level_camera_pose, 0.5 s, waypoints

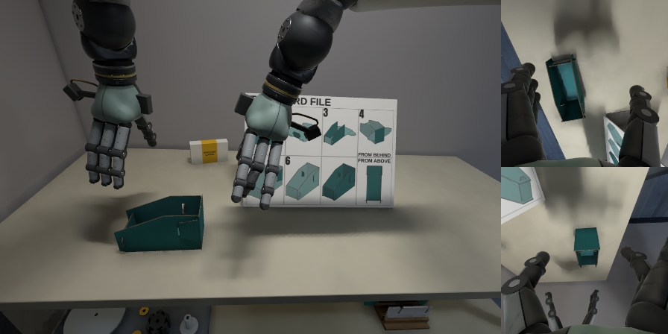R 0 230 371, -34 94 -2, 10 1 -100, 102, tips 0 -60 145, 23 103 129, 0 59 146, -23 102 129. L -226 232 404, -7 100 4, 18 -3 98, 126, tips 0 76 145, 23 -74 147, 0 -74 146, -23 -74 147. Base. Camera 409, 3 52 86, 100 -6 0
R500557343466594498510501400102t500500500i500500500m500500500r500500500 L444558351493600504518497598126t500500500i500500500m500500500r500500500 B500500500

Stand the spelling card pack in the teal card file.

Rm500500501r500499501 L428556374479594525568496574126m500501500
